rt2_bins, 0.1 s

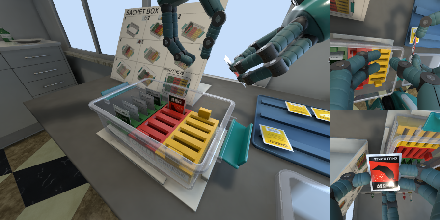R 452 -44 137, 10 67 -73, -99 15 0, 39, tips 0 -29 129, 12 27 130, -12 27 130. L 455 30 163, -6 -37 -93, -21 -90 37, 14, tips 0 16 145, 12 -15 146, -12 -15 146. Base. Head 15 35. Camera 193 23 210, 79 21 -58, 26 -97 0

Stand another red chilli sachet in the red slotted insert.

0 128 128 128 128 128 128 184 128 128 128 128 128 128 128 128 128 129 122 131 109 131 131 233 128 125 127 128 130 128 128 130 128 128 128 128 128 128
